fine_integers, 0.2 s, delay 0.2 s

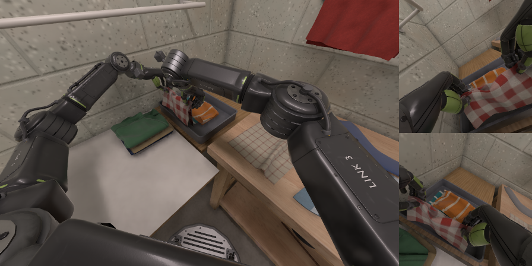R 559 170 160, 4 27 -96, 85 -52 -12, 0, tips 17 47 121, 21 62 125, 4 62 125, -12 56 121, -27 60 110. L 644 291 163, 19 -26 -95, -80 52 -30, 2, tips 16 -43 122, 20 -60 125, 4 -60 126, -12 -61 120, -27 -56 109. Base. Head 12 48. Camera 100 19 507, 65 14 -74, 21 -98 0
55923,17037,16043,-25440,-14040,-2426,33,1728,4694,12067,2127,6244,12485,390,6210,12453,-1231,5601,12054,-2730,6026,10955,64385,29135,16286,-14398,26986,-4954,178,1633,-4333,12209,2041,-6025,12547,393,-5997,12588,-1199,-6051,12031,-2711,-5600,10937,0,0,0,2097,8361

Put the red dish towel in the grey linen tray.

61516,12727,10567,-25444,-14320,-2807,0,1712,5792,11560,2071,5238,12159,439,5828,12248,-1225,5539,12030,-2735,6022,10957,70063,24772,10685,-14756,26192,-5406,0,1771,-5732,11568,2002,-4819,12126,441,-5267,12255,-1200,-6035,12025,-2703,-5599,10938,5,-1,-1,2093,8358
